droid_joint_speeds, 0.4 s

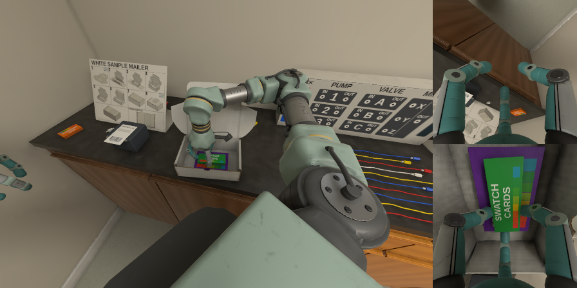R joints 94 57 -94 127 -123 106 113, 391 -257 35, 0 0 -100, -23 97 0, 47, tips 0 -30 146, 30 17 146, -26 15 146. L joints 101 41 -88 86 -113 109 112, 562 215 148, 6 -19 -98, -18 96 -19, 50, tips 0 33 146, 29 -16 147, -28 -17 146. Torso joints 404. Base. Head -41 46. Camera 87 -54 485, 52 -46 -72, -66 -75 0

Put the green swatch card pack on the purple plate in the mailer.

[0.00, 0.00, 0.00, 0.00, 0.00, 0.00, 0.00, 0.62, -0.003, -0.039, 0.012, 0.047, 0.032, 0.016, -0.035, 0.021, 0.009, 0.00, 0.00, 0.00, 0.00, 0.00, 0.00, 0.00, 0.65, 0.000, 0.000, 0.000, 0.000, 0.000, 0.000, 0.000, 0.000, 0.000, 0.000, 0.000, 0.000, 0.000, 0.00, 0.00]
